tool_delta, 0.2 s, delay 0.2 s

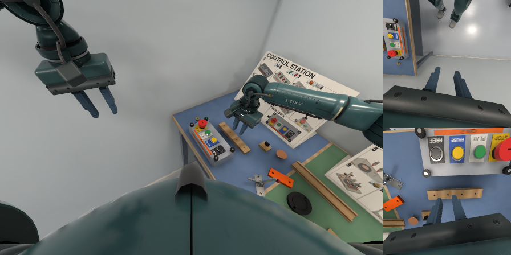R 198 463 376, 0 100 0, -64 0 77, 24. L -216 238 256, 0 100 -1, -94 0 -34, 33. Base. Head 0 50. Camera 1432, 0 77 64, 100 0 0

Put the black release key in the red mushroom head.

R464461503500500577500 L500500500 B500500500 E499500
